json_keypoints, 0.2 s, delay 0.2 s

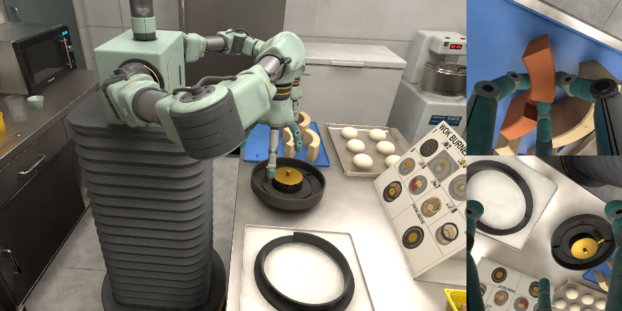R 389 -241 281, 0 0 -100, 0 100 0, 142, tips 0 -82 147, 71 41 147, -71 41 147. L 509 453 69, 0 0 -100, 61 79 0, 24, tips 0 20 146, 16 -13 146, -16 -10 145. Base. Camera 334 -914 688, -5 85 -53, 100 7 3
{"right": {"points": [389.1, -241.2, 400.8, 388.5, -322.3, 280.8, 388.9, -160.2, 280.7], "thumb": [0.0, -81.8, 146.7], "index": [70.7, 40.7, 146.7], "middle": [-70.8, 40.7, 146.7]}, "left": {"points": [508.8, 453.6, 189.1, 522.4, 470.6, 69.1, 495.7, 435.7, 69.2], "thumb": [0.0, 20.3, 146.3], "index": [15.9, -13.2, 145.9], "middle": [-16.2, -9.7, 145.1]}, "base": [0.0, 0.0, 0.000]}

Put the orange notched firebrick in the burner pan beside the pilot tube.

{"right": {"points": [389.0, -241.5, 400.8, 388.4, -322.6, 280.8, 388.7, -160.5, 280.8]}, "left": {"points": [509.0, 453.7, 191.6, 518.1, 464.6, 71.5, 500.6, 441.7, 71.6], "thumb": [0.0, 1.2, 137.3], "index": [-0.6, 7.2, 132.9], "middle": [1.9, 1.2, 134.1]}, "base": [0.0, 0.2, 0.000]}
